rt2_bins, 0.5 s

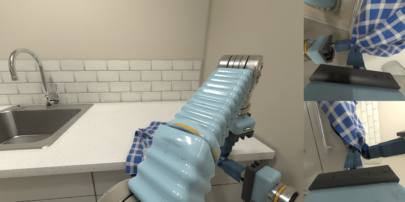R 221 398 912, -37 93 -7, -2 7 100, 3. L 219 396 964, 15 17 -97, -15 98 15, 2. Camera -20 94 1203, 9 95 -29, 100 -9 0

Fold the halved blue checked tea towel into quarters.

0 128 128 128 128 128 128 255 118 172 129 127 134 143 255
